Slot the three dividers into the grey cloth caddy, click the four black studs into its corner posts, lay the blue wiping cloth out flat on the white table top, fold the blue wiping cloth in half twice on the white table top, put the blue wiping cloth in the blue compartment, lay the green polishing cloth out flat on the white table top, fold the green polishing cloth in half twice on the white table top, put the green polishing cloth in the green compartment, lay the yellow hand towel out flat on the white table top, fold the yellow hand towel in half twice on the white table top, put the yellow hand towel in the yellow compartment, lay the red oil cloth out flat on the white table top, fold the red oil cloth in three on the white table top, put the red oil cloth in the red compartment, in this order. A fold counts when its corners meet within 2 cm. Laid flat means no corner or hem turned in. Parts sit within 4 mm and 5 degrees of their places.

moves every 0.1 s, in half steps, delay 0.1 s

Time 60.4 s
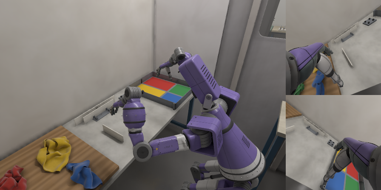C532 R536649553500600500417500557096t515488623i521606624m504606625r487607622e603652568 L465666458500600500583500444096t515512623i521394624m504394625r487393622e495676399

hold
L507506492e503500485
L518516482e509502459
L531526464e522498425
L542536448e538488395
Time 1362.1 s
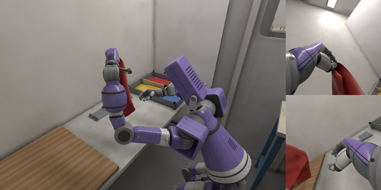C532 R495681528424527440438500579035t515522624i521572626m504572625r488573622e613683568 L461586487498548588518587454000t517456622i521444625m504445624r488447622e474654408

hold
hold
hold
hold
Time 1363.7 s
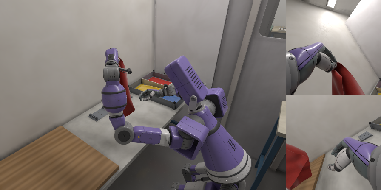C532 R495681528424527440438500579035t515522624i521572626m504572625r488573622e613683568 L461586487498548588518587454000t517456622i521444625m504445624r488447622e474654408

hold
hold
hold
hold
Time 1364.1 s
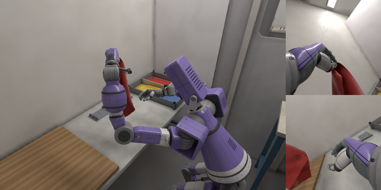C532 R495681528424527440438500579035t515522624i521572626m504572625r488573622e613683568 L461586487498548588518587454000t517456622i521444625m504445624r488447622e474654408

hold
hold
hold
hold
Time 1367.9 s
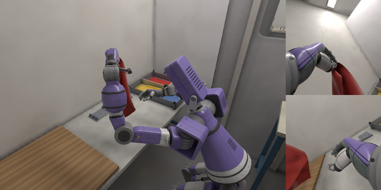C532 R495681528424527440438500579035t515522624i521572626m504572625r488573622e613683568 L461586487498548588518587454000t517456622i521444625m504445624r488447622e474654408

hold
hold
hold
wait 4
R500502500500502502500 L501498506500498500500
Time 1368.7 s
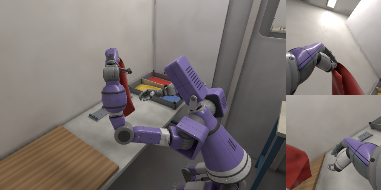C532 R495681528424527440438500579035t515522624i521572626m504572625r488573622e613683568 L461586487498548588518587454000t517456622i521444625m504445624r488447622e474654408

R498502500498506502500t500499500 L503498514500496500500
R498504502498508502500 L505496523500492500500
R498508502497510505500i500501500 L507494531500490500500
R498508500497512507500 L508494535500490500500
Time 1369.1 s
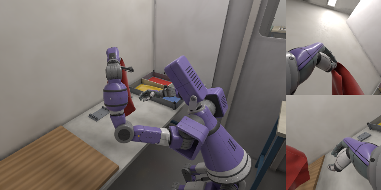C532 R494682529421525444442499581036t515521624i521572626m504572625r488573622e612685568 L461585491494548588520587454000t517456622i521444625m504445624r488447622e474653409

R496508499497512507500t500499500m500501500r500501500 L508494535500488500500
R496506499497512505500 L508492535500488500500
R498506500497512505500i500501500 L507492533502490500500
R496506501497510507500m500501500 L507494533502490500500
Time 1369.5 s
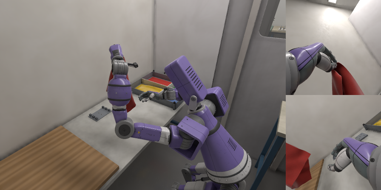C532 R493683529415520451450499586038t515521624i521573626m504573625r488574622e610691567 L462584498487548587524587456000t517456622i521444625m504445624r488447622e474650413

R496508501497510507500t500499500r500501500 L507496533500488500500
R497506503497512505500 L507496533500488502500
R496506501499512504500i500501500m500501500 L508494535500490502500
R494506501499512504500 L507492533500490500500
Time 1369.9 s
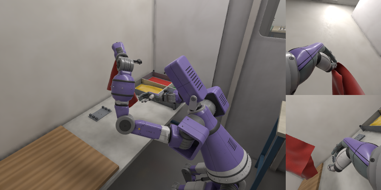C532 R493684530411515458457499590039t515520624i521574626m504574625r488575622e608696565 L464583506480547586527587458000t517456622i521444625m504445624r488447622e475647418

R494506501497512507500t501499500r500501500 L508494535500488500500
R496506501497512507500e486536483 L505494534500488500500
R498506500497512507500t500498500i500501500m500501500 L506492536500490500500
R496508499497512505500e485538479 L505492534500490500500
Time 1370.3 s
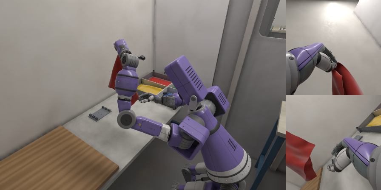C532 R491685530407511466465498594041t515519624i521575626m504575625r488576622e604702562 L465581513473548584530587461000t517456622i521444625m504445624r488447622e476644423

R496508499497512505500m500501500r500501500 L505494534500488500500
R496508499497512505500e485540477 L508494535500488500500
R498508500497510507500t500499500i500501500m500501500 L508496537500488500500
R496506501497510507500e486538474 L506494536500490502500
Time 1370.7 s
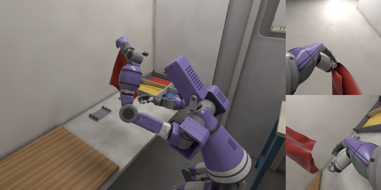C532 R490687530404507474474499596043t515518624i521576626m504576625r488576622e601710557 L466580521466548581534586463000t517456622i521444625m504445624r488447622e479640430

R496504499497512505500r500501500 L507494533500490502500
R496504501499510504500 L506496525500492500500
R496504501499506504500 L504496518500494500500
L502498510502496500500
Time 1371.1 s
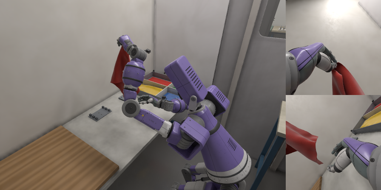C532 R490688531402502481481500598044t515517624i521576626m504577625r488577622e598716553 L467579527461548578536587465000t517456622i521443625m504445624r488447622e482637436

R500500500500502500500
hold
hold
hold
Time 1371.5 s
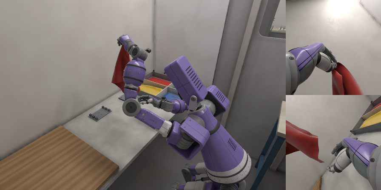C532 R490688531402502482482500598044t515517624i521576626m504577625r488577622e598717552 L467579528460547578536587466000t517456622i521443625m504445624r488447622e483637437

hold
hold
hold
hold
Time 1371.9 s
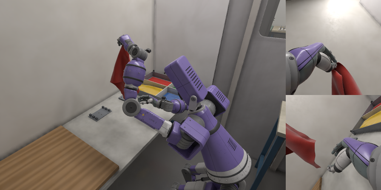C532 R490688531402502482482500598044t515517624i521576626m504577625r488577622e598717552 L467579528460547578536587466000t517456622i521443625m504445624r488447622e483637437

hold
hold
hold
hold
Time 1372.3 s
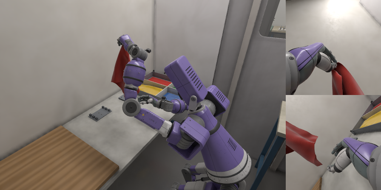C532 R490688531402502482482500598044t515517624i521576626m504577625r488577622e598717552 L467579528460547578536587466000t517456622i521443625m504445624r488447622e483637437

hold
hold
hold
hold
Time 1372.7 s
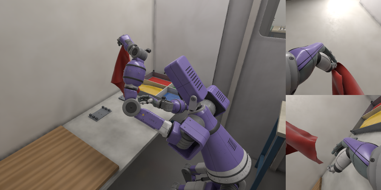C532 R490688531402502482482500598044t515517624i521576626m504577625r488577622e598717552 L467579528460547578536587466000t517456622i521443625m504445624r488447622e483637437

hold
hold
hold
hold
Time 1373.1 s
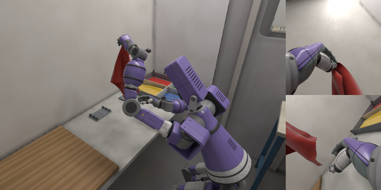C532 R490688531402502482482500598044t515517624i521576626m504577625r488577622e598717552 L467579528460547578536587466000t517456622i521443625m504445624r488447622e483637437

hold
hold
hold
hold
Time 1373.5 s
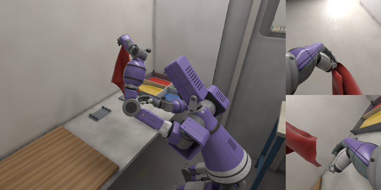C532 R490688531402502482482500598044t515517624i521576626m504577625r488577622e598717552 L467579528460547578536587466000t517456622i521443625m504445624r488447622e483637437

hold
hold
hold
hold
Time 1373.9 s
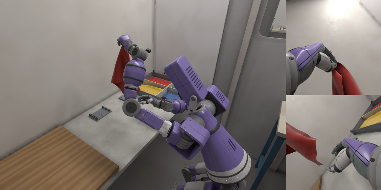C532 R490688531402502482482500598044t515517624i521576626m504577625r488577622e598717552 L467579528460547578536587466000t517456622i521443625m504445624r488447622e483637437

hold
hold
hold
hold
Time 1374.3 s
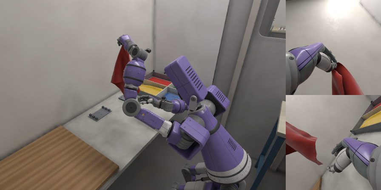C532 R490688531402502482482500598044t515517624i521576626m504577625r488577622e598717552 L467579528460547578536587466000t517456622i521443625m504445624r488447622e483637437

hold
hold
hold
hold
hold
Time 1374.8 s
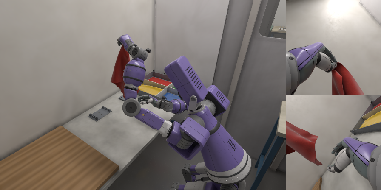C532 R490688531402502482482500598044t515517624i521576626m504577625r488577622e598717552 L467579528460547578536587466000t517456622i521443625m504445624r488447622e483637437

hold
hold
hold
hold
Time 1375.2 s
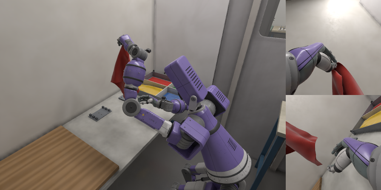C532 R490688531402502482482500598044t515517624i521576626m504577625r488577622e598717552 L467579528460547578536587466000t517456622i521443625m504445624r488447622e483637437

hold
hold
hold
hold
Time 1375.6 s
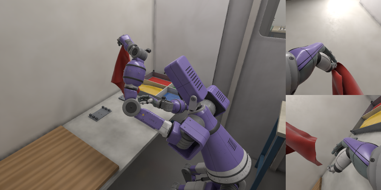C532 R490688531402502482482500598044t515517624i521576626m504577625r488577622e598717552 L467579528460547578536587466000t517456622i521443625m504445624r488447622e483637437

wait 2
R498500500
R491500496499504506500t500499500i500501500m500501500e489522478
R483502489499510513500t500498500i500502500m500502500r500502500e476542456
R472504484498516517500e460558433
R465504479499520523500t500498500i500502500m500502500r500502500e450564413
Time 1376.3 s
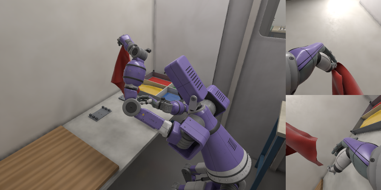C532 R488688530401498485485500599046t515516624i521577626m504578625r488578622e595722548 L467579528460547578536587466000t517456622i521443625m504445624r488447622e482637437

R460500476497522525500e445562400
R458496479497522525500t500501500i500499500m500499500r500499500e445546402
R462494486500516516500t500501500i500499500
R468492495t500502500i500498500m500497500r500498500
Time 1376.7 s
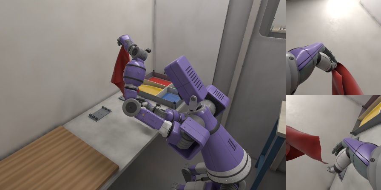C532 R479687526402480501501500600049t515515624i521579626m504579625r488579622e584734528 L467579528460547578536587466000t517456622i521443625m504445624r488447622e483637437

R472490502t500504500i500497500m500499500
R470486503t500502500m500498500r500498500 L500500500
R470484503t500504500i500497500r500498500
R472484502t501508499i500495499m500496499r500498500
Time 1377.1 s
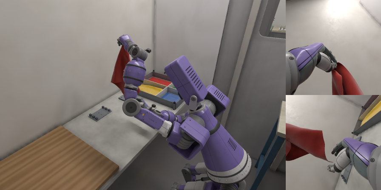C532 R472685526403478504504500600043t515518624i521576626m504577625r488577622e576733524 L467579528460547578536587466000t517456622i521443625m504445624r488447622e482637437

R478486503t500501500i500498500m500499500
R484490502i500501500m500499500
R492494500i500502500
hold
